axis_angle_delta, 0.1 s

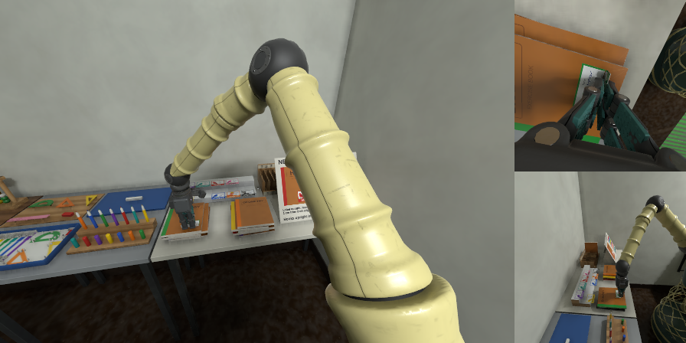R 759 -70 61, -4 1 -100, -95 32 4, 4. Base. Head -29 28. Camera 129 -44 607, 77 -43 -47, -48 -88 0

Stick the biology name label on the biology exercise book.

position: 0.0 -0.1 0.2; gripper: 0.7
base: 0.0 0.0 0.0
